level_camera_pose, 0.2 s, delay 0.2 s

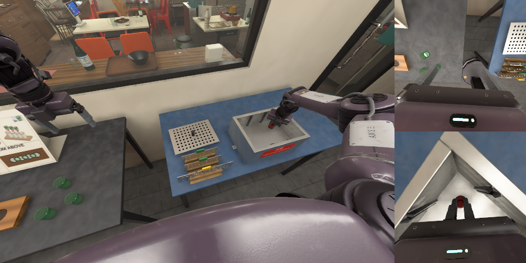R 480 643 539, 12 97 23, 88 0 -48, 14. L -431 358 289, 0 100 0, 97 0 24, 110. Base. Camera 720, 0 80 60, 100 0 0
R620661385512597523588500452014 L392589322500600500597500524110 B500500500

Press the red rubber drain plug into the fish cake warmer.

R620663385512597523588500452000 L392590322
